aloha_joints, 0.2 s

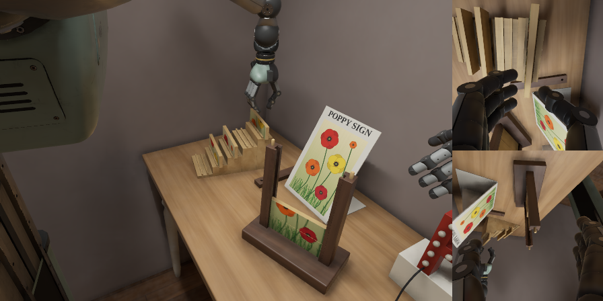R joints 104 13 -142 53 -33 76 -63, 627 -112 1130, -38 48 -79, -78 -62 0, 126, tips 0 -75 145, 23 74 147, 0 74 147, -23 74 147. L joints 98 54 -126 78 -61 11 -66, 560 457 1001, 1 -1 -100, 100 -2 1, 28, tips 0 24 145, 23 -22 147, 0 -22 146, -23 -22 146. Torso joints 906. Base. Camera 173 -411 1399, 24 82 -53, 96 -28 0
[1.719, 0.939, -2.199, 1.362, -1.067, 0.185, -1.149, 0.22, 0.000, 0.024, 0.145, 0.023, -0.022, 0.147, 0.000, -0.022, 0.146, -0.023, -0.022, 0.146, 1.815, 0.226, -2.485, 0.932, -0.582, 1.318, -1.096, 1.00, 0.000, -0.075, 0.145, 0.023, 0.074, 0.147, 0.000, 0.074, 0.147, -0.023, 0.074, 0.147, 0.906, 0.000, 0.000, 0.000]

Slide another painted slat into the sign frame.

[1.680, 0.927, -2.206, 1.320, -1.032, 0.185, -1.174, 0.23, 0.000, 0.025, 0.145, 0.023, -0.022, 0.147, 0.000, -0.022, 0.146, -0.023, -0.022, 0.146, 1.814, 0.226, -2.485, 0.932, -0.582, 1.318, -1.096, 1.00, 0.000, -0.075, 0.145, 0.023, 0.074, 0.147, 0.000, 0.074, 0.147, -0.023, 0.074, 0.147, 0.906, 0.000, 0.000, 0.000]
